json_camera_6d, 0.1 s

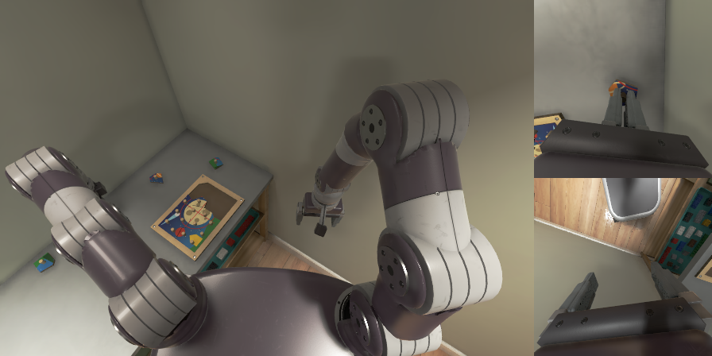R 147 127 734, 0 56 83, -100 -5 3, 94. L -579 105 877, -1 56 83, -58 -68 45, 11. Base. Camera 1602, 0 -56 -83
{"right": {"position": [0.147, 0.127, 0.734], "rotation": [-0.059, 0.826, -0.561, -0.998, -0.049, 0.033], "gripper": 0.094}, "left": {"position": [-0.579, 0.105, 0.877], "rotation": [-0.815, 0.478, -0.328, -0.580, -0.680, 0.448], "gripper": 0.011}, "base": [0.000, 0.000, 0.000]}

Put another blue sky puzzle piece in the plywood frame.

{"right": {"position": [0.147, 0.127, 0.735], "rotation": [-0.059, 0.827, -0.560, -0.998, -0.050, 0.032], "gripper": 0.094}, "left": {"position": [-0.530, 0.086, 0.873], "rotation": [-0.657, 0.624, -0.424, -0.754, -0.547, 0.363], "gripper": 0.000}, "base": [0.000, 0.000, 0.000]}
